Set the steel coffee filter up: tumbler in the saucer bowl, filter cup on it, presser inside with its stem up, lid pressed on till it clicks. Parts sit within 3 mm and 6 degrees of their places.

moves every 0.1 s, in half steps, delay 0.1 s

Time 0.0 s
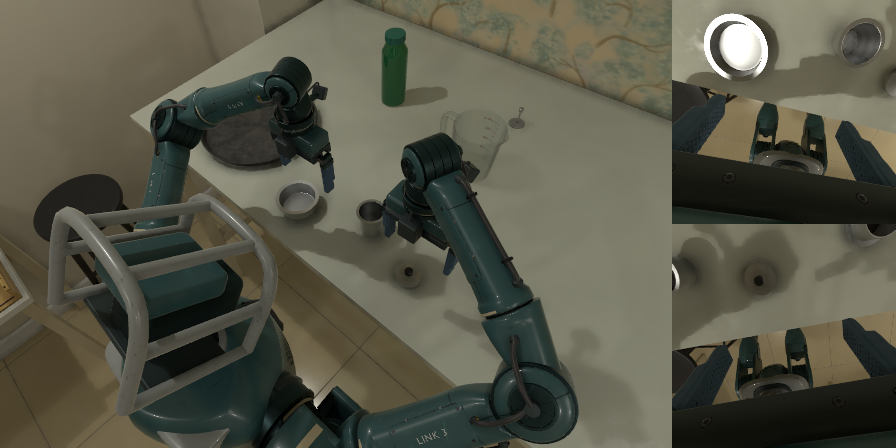C554 R521654343500600499574500433110e544630278 L472654391500600500574500432110e408634412

hold
R500494500 L500494500
R500482500e500482500 L500482500e500482500
R500466500e500464500 L500466500e500464500
R500452500e500454500 L500452500e501454499
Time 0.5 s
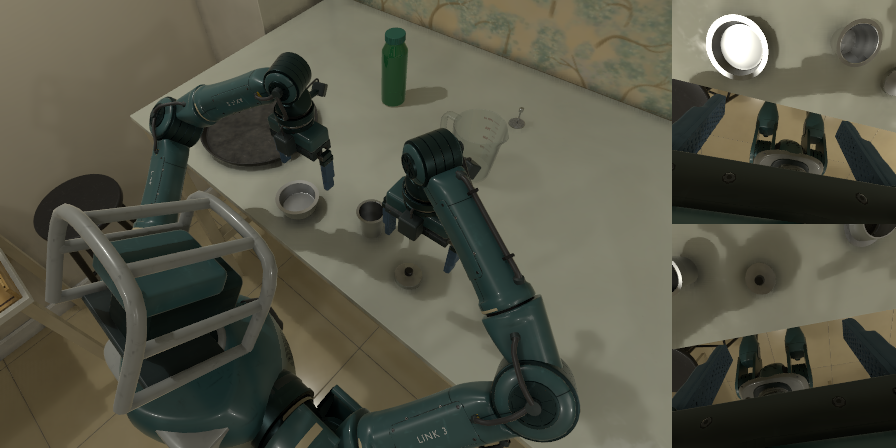C554 R521651343500600499574500433110e544628278 L472651391500600500574500432110e408632411

R500448500e499454501 L500448500e501454499
R500452500e499456501 L500452500e501456499
R500458500e500458500 L500458500e500458500
R500464500e501460499 L500464500e499460501
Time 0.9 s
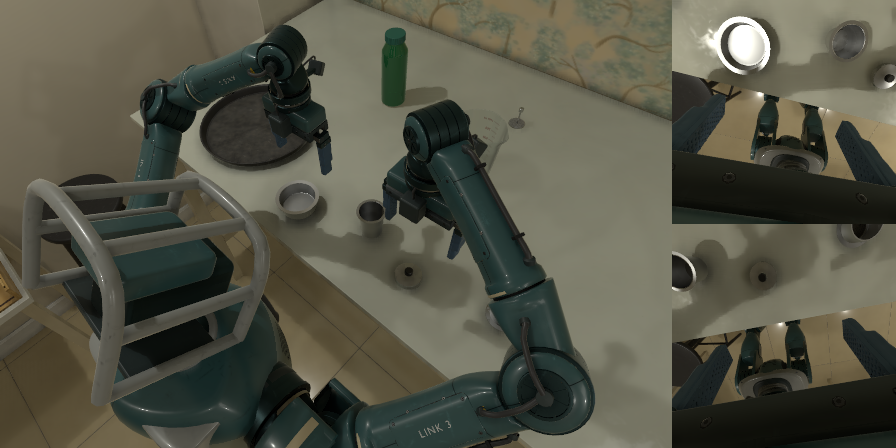C554 R521640343500600499574500432110e544618278 L472640391500600500574500432110e408622411

R500472500e503462497 L500472500e497464503
R500486500e503478497 L500486500e497480503
hold
hold
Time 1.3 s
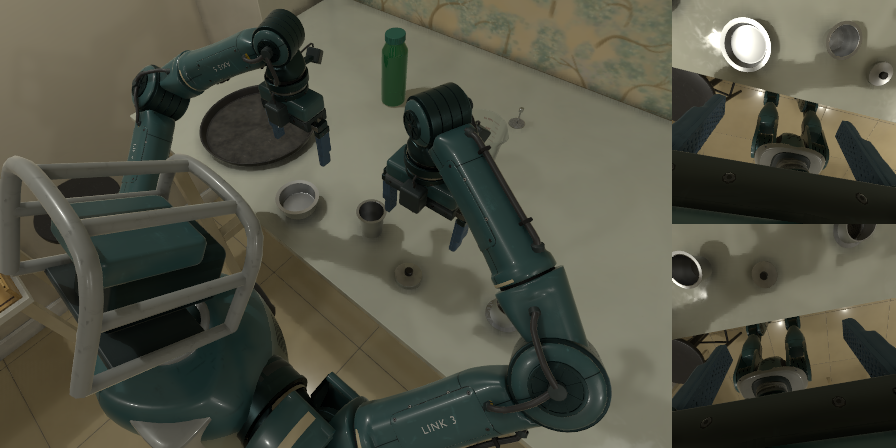C554 R521636343500600499574500433110e544611278 L472636391500600500574500432110e408615412

hold
hold
R513512496500500500470e504502487 L513514499500500500482e503496497
R531530491e505502472 L530534498e508492494
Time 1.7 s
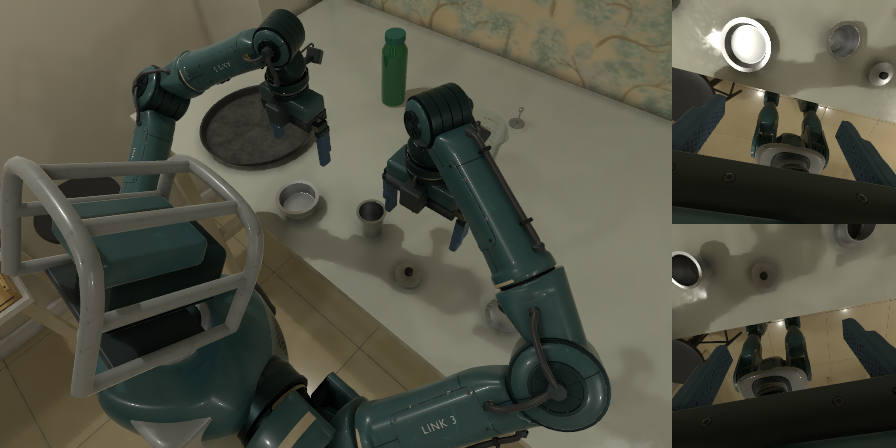C554 R521636343500600499574500433110e544611278 L472636391500600500574500432110e408615412

R551548486e508504458 L547554495e514486489
R566558481e514518455 L557566494e521482484
R572564481 L562572497e535498490
R575566484 L564576498e547518495
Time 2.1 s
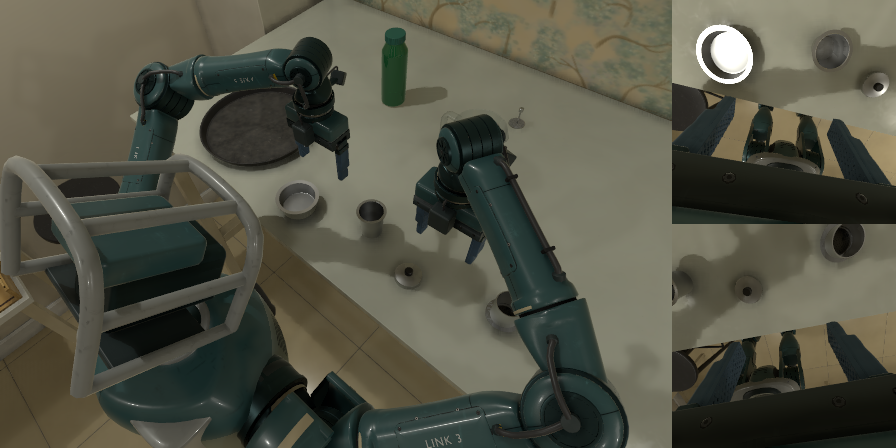C554 R533647339499600499574500433080e546613270 L482648390499600500574501432092e411612409

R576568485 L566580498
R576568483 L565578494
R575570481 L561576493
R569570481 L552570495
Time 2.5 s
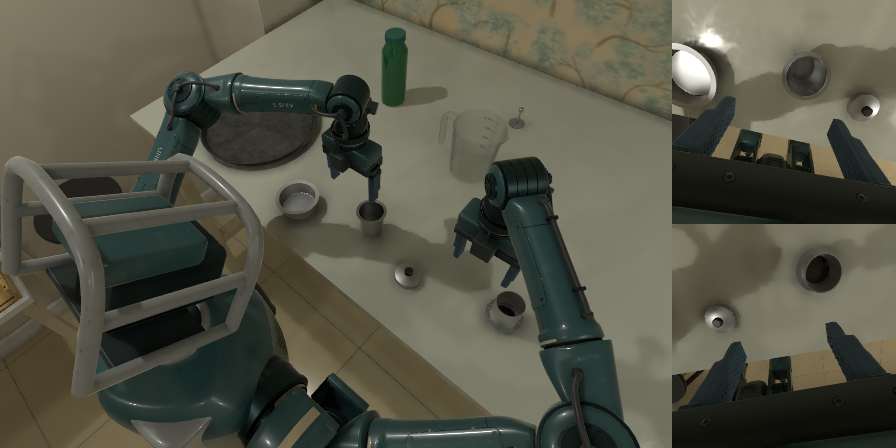C554 R550662336499600499574500433080e551623263 L496666389499600500574501432092e423618408

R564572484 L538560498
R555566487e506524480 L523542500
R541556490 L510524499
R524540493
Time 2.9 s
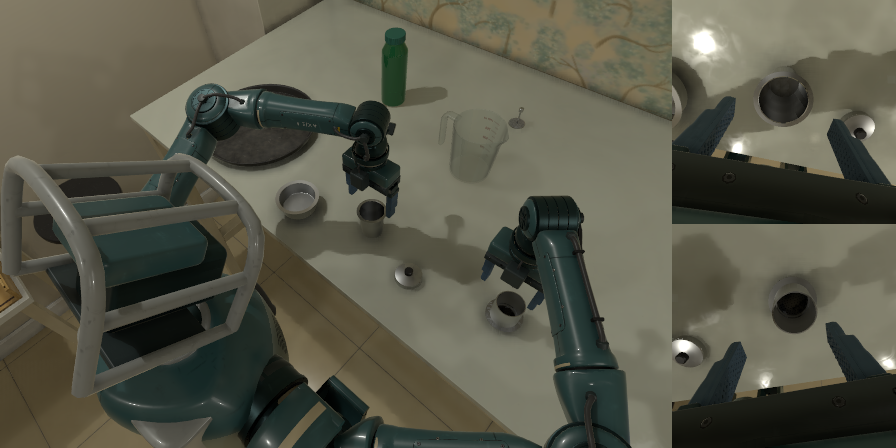C554 R563677332499600499574500433080e553630259 L504677389499600500574500432092e431624407

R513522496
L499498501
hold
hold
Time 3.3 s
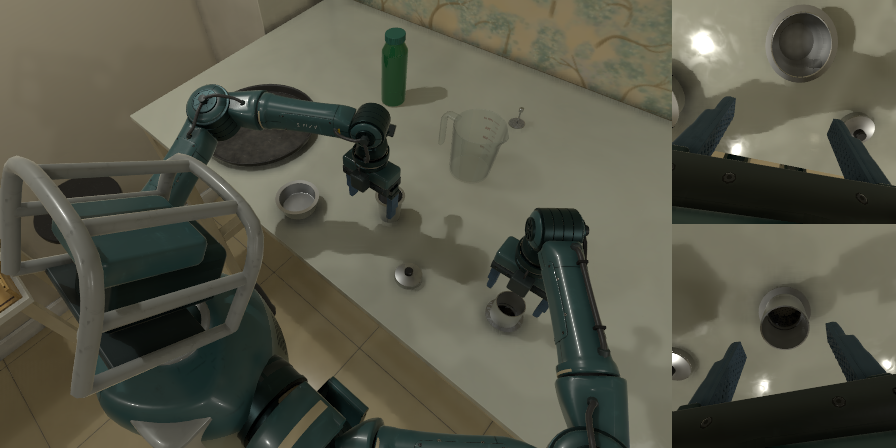C554 R565682332499600499574500432080e553632258 L504678389500600500574500432092e431624407

hold
hold
L516500515
L531502531
L544504544
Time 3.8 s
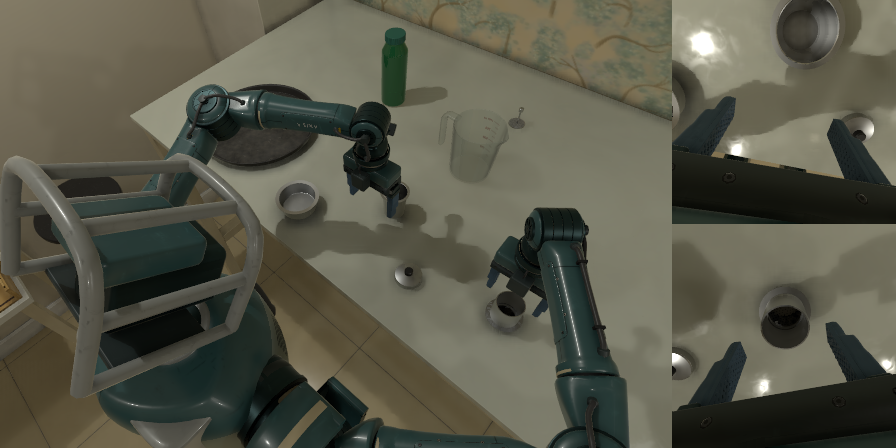C554 R565681332500600499574500432080e553632258 L505677390500600500574500432092e432625407

L554504551
L548502545
L536502535
L520500520
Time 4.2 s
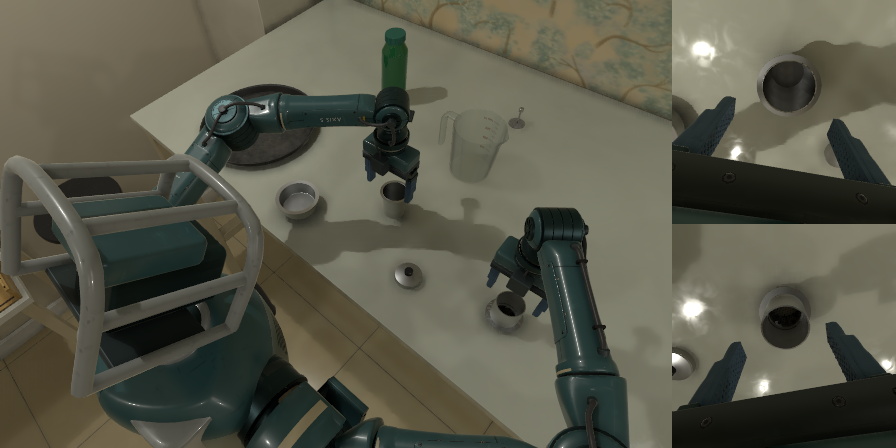C554 R565681332500600499574500432080e553632258 L515678400499600499574500432092e440628403

hold
L500500500
hold
L500502500
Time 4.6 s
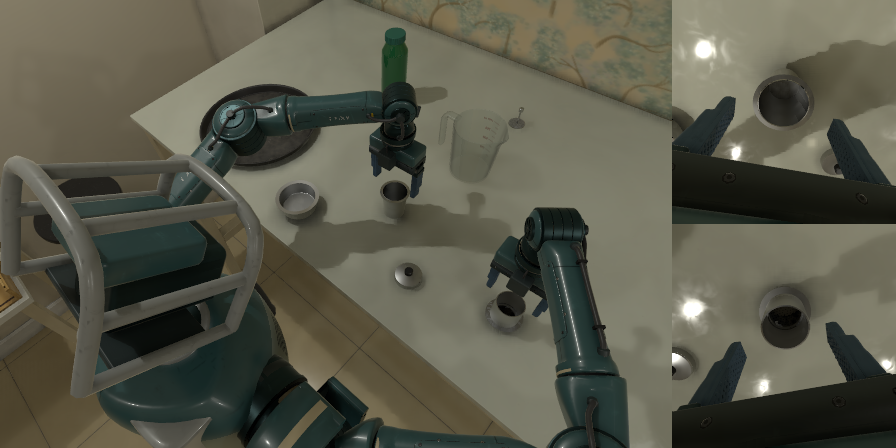C554 R565681332500600499574500432080e553632258 L518678402500600500574500432092e443629401

L500514500
L500528500
L500538500
L499542501
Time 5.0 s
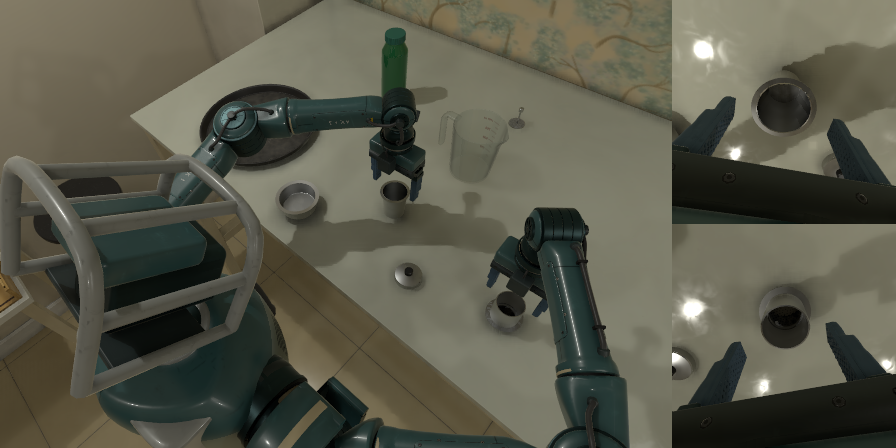C554 R565681332500600499574500432080e553632258 L518682402500600500574500432092e442630401

L499536501e499508504
L500528500
L503512500
hold
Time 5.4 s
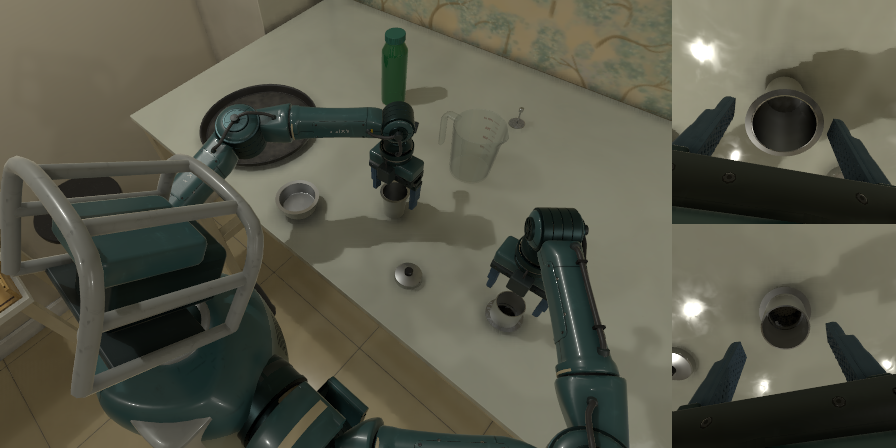C554 R565681332500600499574500432080e553632258 L517689402500600500574500432092e442633403

L500500500
L500500500500500500468
hold
L500500500
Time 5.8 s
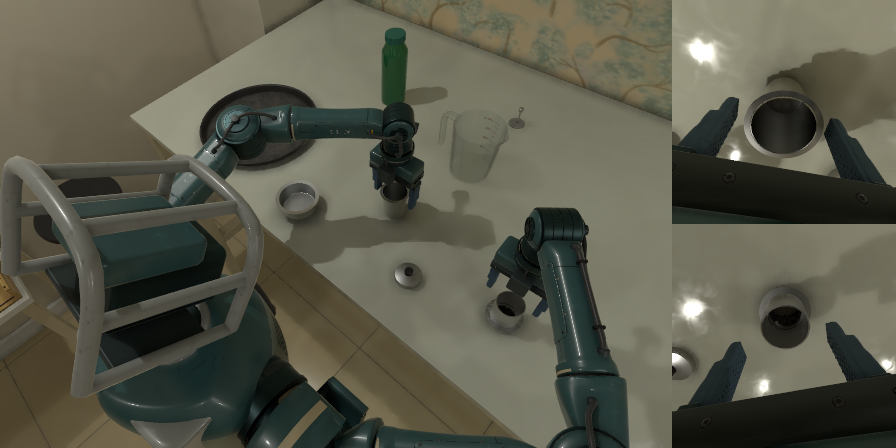C554 R565681332500600499574500432080e553632258 L518689402500600500574500432081e442633402

hold
hold
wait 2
L500500500500500500490
hold
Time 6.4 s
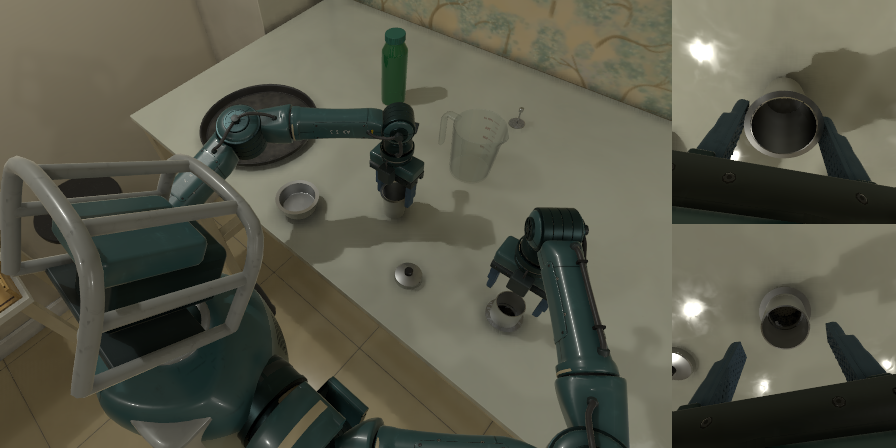C554 R565681332500600499574500432080e553632258 L518689402500600500574500432067e442633402

hold
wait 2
L499488501
L496472501
L486456503
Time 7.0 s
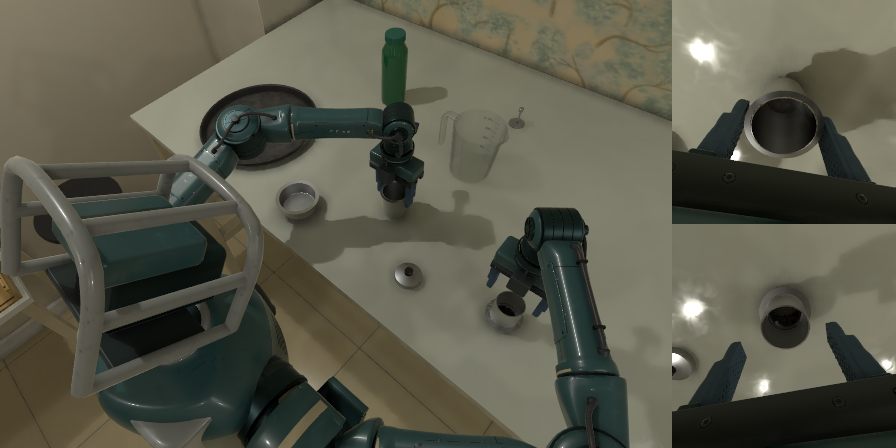C554 R565681332500600499574500432080e553632258 L518689402500600500574500432067e442633402

L469450503
L443452506
L421464509
L408476513
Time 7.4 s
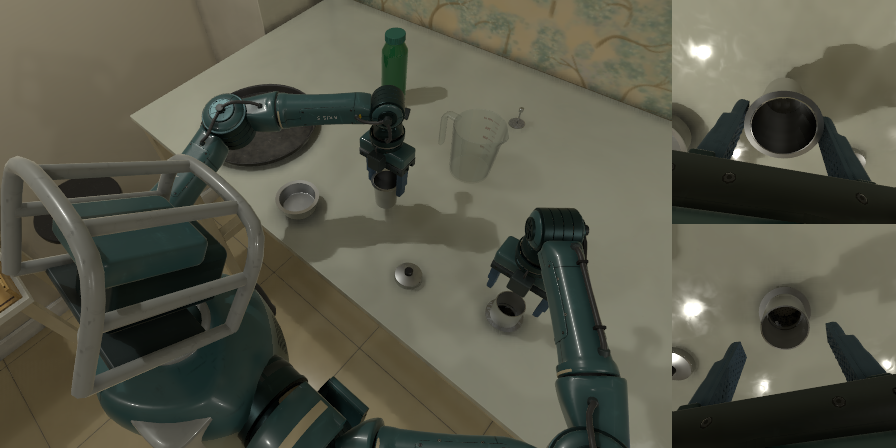C554 R565681332500600499574500432080e553632258 L513680403500600500574500432067e435627406

L403484516
L403490516
L404492515
L402494513e405496519
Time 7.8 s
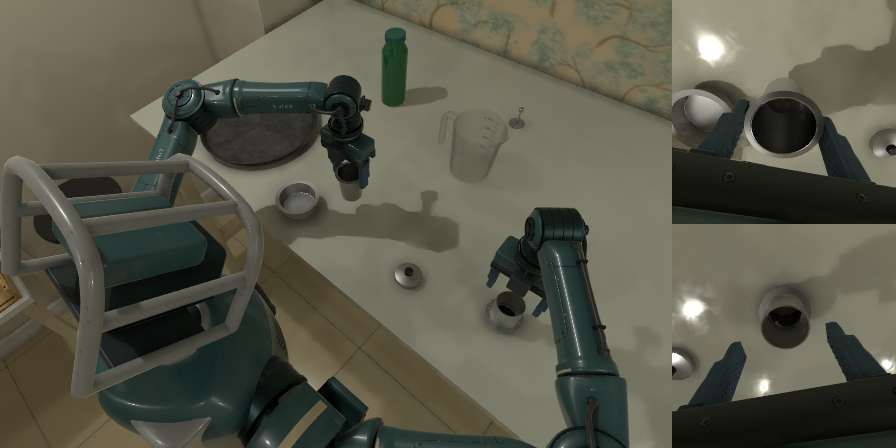C554 R565681332500600499574500432080e553632258 L490675407500600500574500432067e415625414

L402494513
L407498512
L417504510
L436512507
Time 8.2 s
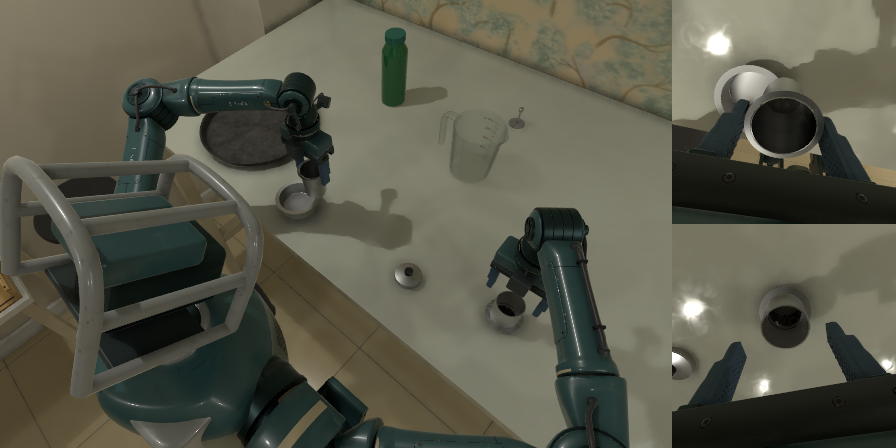C554 R565681332500600499574500432080e553632258 L469674409500600500574500432067e394625418

L459514504
L480510503
hold
L500502500
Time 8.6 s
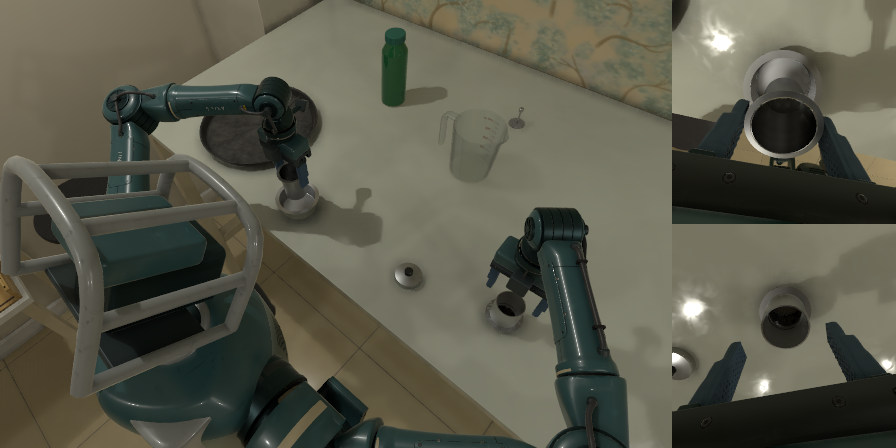C554 R565681332500600499574500432080e553632258 L459676410500600500574500432067e385628418

L500500500
L500500500
L499504499
L499512499
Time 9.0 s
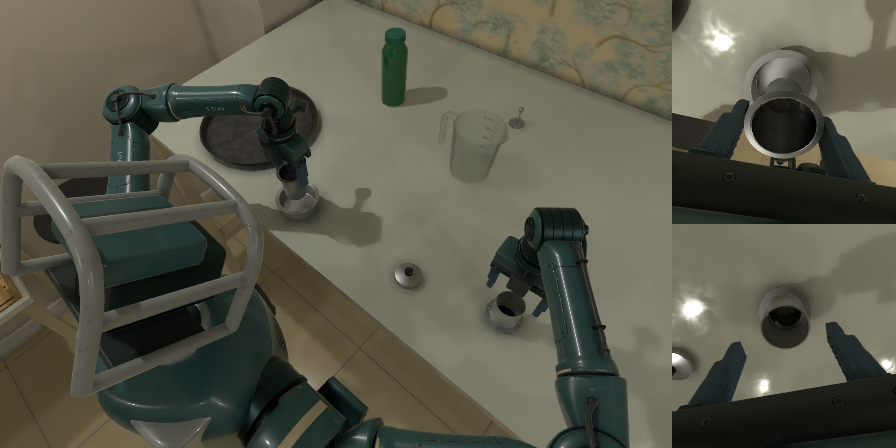C554 R565681332500600499574500432080e553632258 L459676411500600500574500432067e385629418

L499526499
L500536500
L499538501e499508501
L500534500
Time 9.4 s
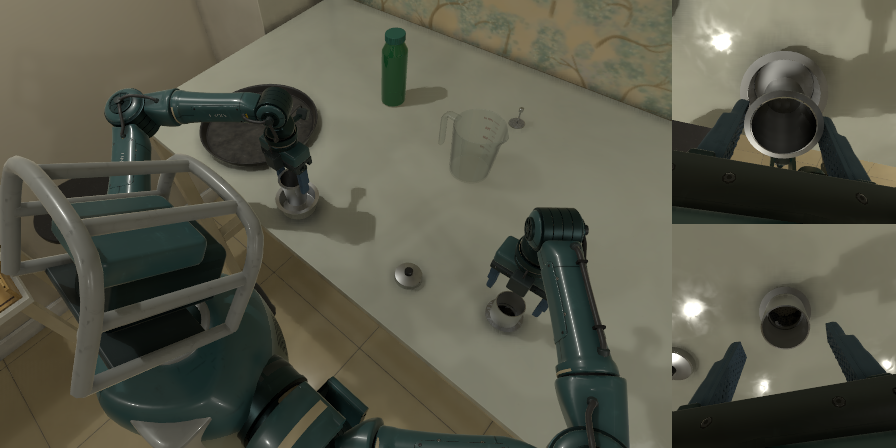C554 R565681332500600499574500432080e553632258 L459682410500600500574500432067e384631419

L501524499
L499516499
hold
hold
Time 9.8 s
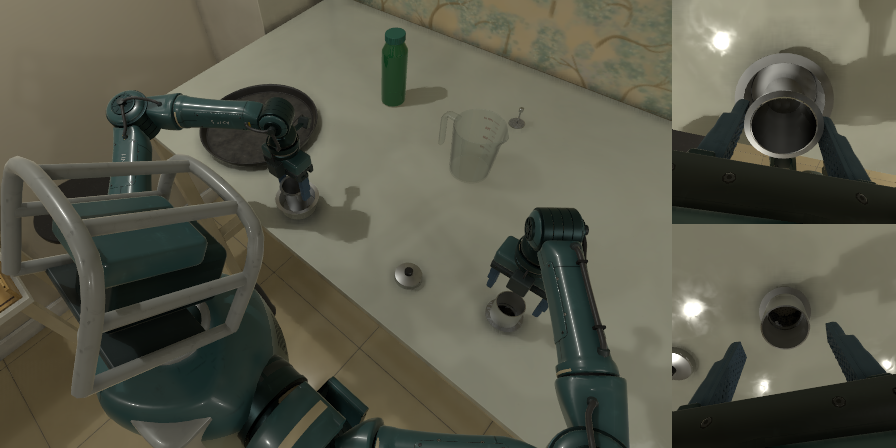C554 R565681332500600499574500432080e553632258 L459687410500600500574500432067e384632419

L501500499
hold
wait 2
L500500503
L501504504
